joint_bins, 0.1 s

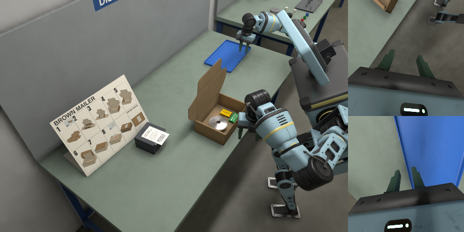R joints 131 90 -85 104 93 -102 -50, 408 -543 81, 0 0 -100, 90 -44 0, 30. L joints 145 60 -84 112 111 -109 -35, 441 300 190, -1 0 -100, -100 2 1, 60. Torso joints 305. Base. Camera 641 1089 1102, 10 -69 -72, -99 -13 -2

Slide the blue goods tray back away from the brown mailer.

124 129 126 128 126 134 126 70 128 128 128 128 128 128 128 139 128 128 128 128
